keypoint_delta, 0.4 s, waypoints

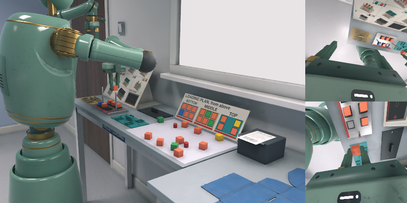R -194 288 1430, 1 100 -1, 81 0 59, 24. L -369 82 1795, 0 100 0, 56 0 -83, 110. Base. Camera 441, 0 25 97, 100 0 0

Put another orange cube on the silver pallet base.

R459544540506501507493501498 L499500500501500500501500500 B500501500
